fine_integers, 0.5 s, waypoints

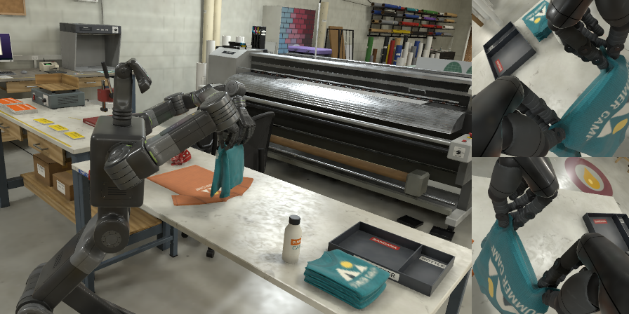R 398 124 308, -8 14 -99, 99 -7 -9, 0, tips 8 36 124, 21 48 125, 5 55 127, -13 47 122, -27 49 110. L 472 212 297, -14 5 -99, -44 89 10, 0, tips 19 -39 124, 21 -55 127, 3 -52 125, -13 -47 121, -28 -49 109. Base. Camera 63 -1424 778, 23 92 -31, 97 -22 6
39803,12418,30779,-21872,-20239,-575,16,759,3642,12441,2109,4815,12490,524,5501,12728,-1274,4716,12164,-2719,4915,10961,47186,21172,29714,6898,-29298,-1168,0,1948,-3915,12428,2058,-5482,12688,308,-5178,12482,-1268,-4678,12134,-2803,-4949,10946,0,0,0

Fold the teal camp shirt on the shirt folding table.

32977,13707,29680,-22571,-18561,-536,0,1885,6807,11114,1910,3258,11804,503,4199,12093,-1249,4788,12154,-2755,4956,10959,41391,21499,28582,5056,-29237,-1972,0,1842,-6672,11063,1927,-3257,11734,414,-4492,12115,-1265,-4663,12126,-2796,-4946,10946,7,-9,-1
